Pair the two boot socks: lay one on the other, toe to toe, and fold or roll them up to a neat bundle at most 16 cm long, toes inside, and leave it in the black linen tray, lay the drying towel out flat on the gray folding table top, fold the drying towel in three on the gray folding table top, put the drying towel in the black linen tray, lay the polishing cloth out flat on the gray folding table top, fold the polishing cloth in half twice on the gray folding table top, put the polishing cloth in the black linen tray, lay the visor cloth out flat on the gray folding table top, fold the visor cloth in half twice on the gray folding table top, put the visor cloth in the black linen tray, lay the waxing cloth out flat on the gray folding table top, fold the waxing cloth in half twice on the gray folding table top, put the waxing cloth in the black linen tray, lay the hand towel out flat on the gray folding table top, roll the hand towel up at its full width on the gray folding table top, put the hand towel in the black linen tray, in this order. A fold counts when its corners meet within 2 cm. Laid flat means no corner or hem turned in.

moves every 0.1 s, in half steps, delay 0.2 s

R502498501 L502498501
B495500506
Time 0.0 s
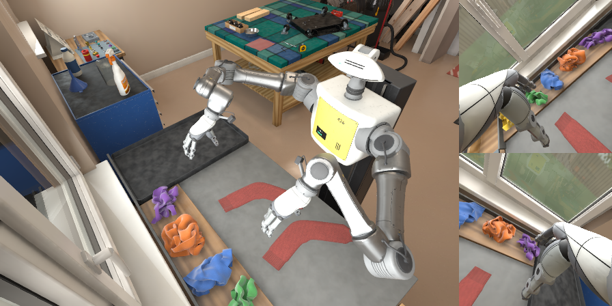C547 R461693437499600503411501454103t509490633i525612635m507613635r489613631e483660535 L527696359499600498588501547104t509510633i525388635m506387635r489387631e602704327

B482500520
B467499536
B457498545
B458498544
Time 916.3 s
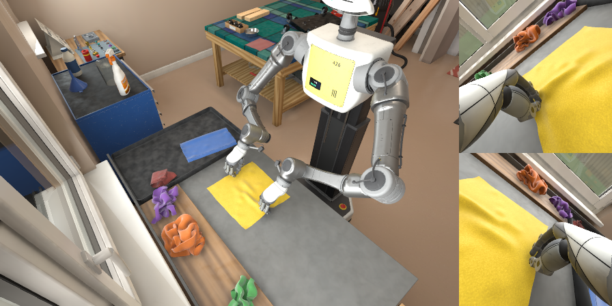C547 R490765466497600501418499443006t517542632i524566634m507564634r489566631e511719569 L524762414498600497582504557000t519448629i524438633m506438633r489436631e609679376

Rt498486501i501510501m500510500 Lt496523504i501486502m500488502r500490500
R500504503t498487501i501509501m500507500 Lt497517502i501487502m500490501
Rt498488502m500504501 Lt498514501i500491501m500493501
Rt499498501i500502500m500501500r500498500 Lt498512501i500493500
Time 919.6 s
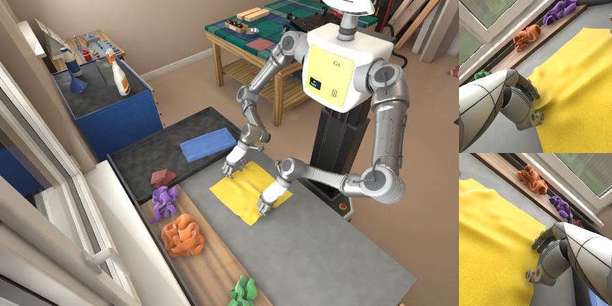C547 R490765465498600502418499443050t513518634i525585635m507584635r489582631e511719569 L524762414498600497582503557022t517463631i524428634m506421634r489418631e608679376

Rt502522496i499488498m500494499 Lt497510505i501499502m500504501r500510500
R500504503t502528494i499486498m500492499 L502502501t497512505i501498502r500510500
Rt501518496m500493499r500497500 Lt497509503m500502501r500508500
Rt499503500i500496500r500495500 L502504501t498507502
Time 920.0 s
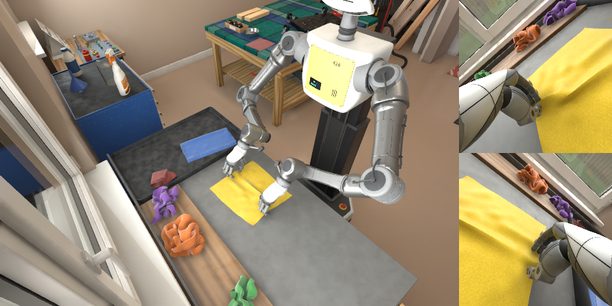C547 R491765466498600502418499443030t516532632i524576634m507580634r489579631e511719569 L524762414498600497582504557009t518457630i524435633m506429633r489428631e609680376

R502502501t498494503i500500501m500497501r500493500 Lt498507502m500501501r500503500
Rt498492503i500502501r500494500 Lt498507502i500497501
R502504501t498494502r500496500 L503504502
Rt499495502m500499501r500497500 Lt499506502r500501500
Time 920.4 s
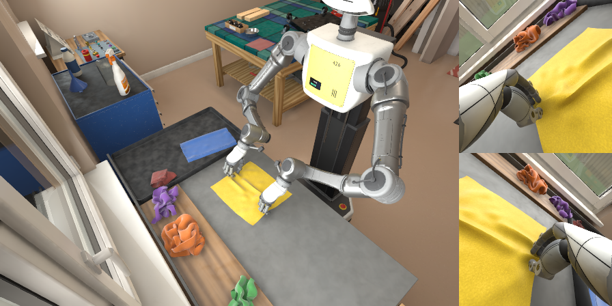C547 R490765466497600502418499443017t517539631i524570634m507575634r489573631e511720569 L524762414497600497582504557013t517462632i524435634m506431634r489435631e609680376

Rt499495502i501502501 Li501498501
R502504501 L502504501i501498501
Rt499495501r500499500
Rm500499500r500498500
hold
Rt499496501
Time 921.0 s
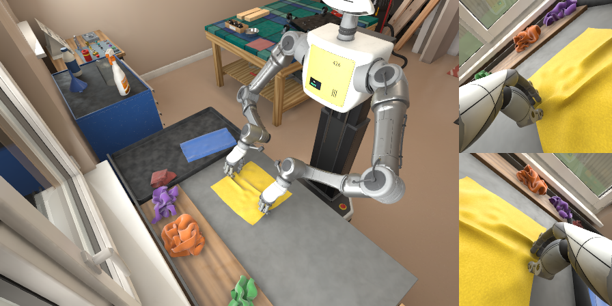C547 R490765466497600501418499443021t516535633i525572635m506573635r489569631e511720569 L524762414498600497582504557016t516464633i525433635m506431635r489436631e609679376

hold
Rt499496501
R503500502 L503500502
R502494501 L503494502
R502488501 L502488501t499504501r500501500
R502482501t499495501i500501501m500501501r500506500 L502484501i500497501m500498501r500495500
R502486501t499493500i500504500m500504500r500510500 L503488502t499505500i500494500m500495500r500490500
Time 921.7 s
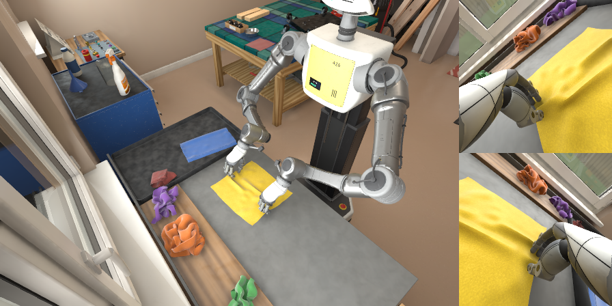C547 R490764466498600502418499443024t516532634i525572635m506573635r489567631e511720569 L524761414498600497582503557020t516468634i525432635m506431635r489436631e609679375

Rt498491500i500508500m500507500r500511500 L503494502t499508500i500491500m500491500r500487500
Rt499492500i500508500m500508500r500510500 Lt498510500i500490500m500490500r500489500
Lt498511500i500489500m500489500r500488500
hold
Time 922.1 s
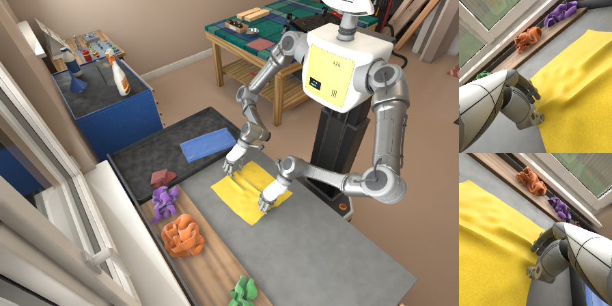C547 R490762466498600502418499443037t514524634i525578635m507578635r489578631e510719569 L524759414498600497582503557033t515474634i525425635m506424635r489425631e609678375

hold
Rt500499500
R503496500t500498500i500502500m500501500r500501500 L500496503t500501500i500499500m500499500r500499500
R501492498t499495500i500505500m500505500r500505500 L504492505t499504500i500496500m500496500r500495500
R499488494501498498500t499492500i500508500m500508500r500508500 L504490508501498498500t499505500i500495500m500495500
